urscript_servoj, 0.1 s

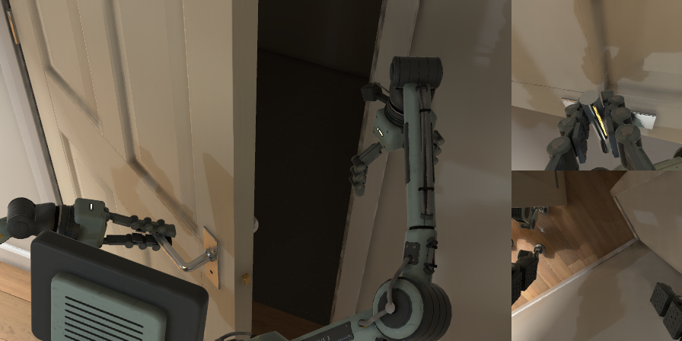R joints 30 143 -19 79 133 -115 -24, 228 -567 1148, 0 0 -100, 0 -100 0, 116. L joints 86 23 -67 113 -61 44 -99, 360 -199 1017, -28 -90 -33, 14 -38 92, 14. Torso joints 230. Camera -481 -2 2200, 59 -26 -76, -39 -92 1
servoj([0.5202, 2.4874, -0.3243, 1.3813, 2.3270, -2.0123, -0.4115]) # right
rq_move(0) # right
servoj([1.4928, 0.4092, -1.1619, 1.9719, -1.0674, 0.7699, -1.7357]) # left
rq_move(223) # left
set_torso([0.230])

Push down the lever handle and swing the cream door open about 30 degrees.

servoj([0.5183, 2.4867, -0.3242, 1.3811, 2.3259, -2.0111, -0.4116]) # right
servoj([1.4919, 0.4110, -1.1576, 1.9685, -1.0681, 0.7885, -1.7626]) # left
rq_move(255) # left
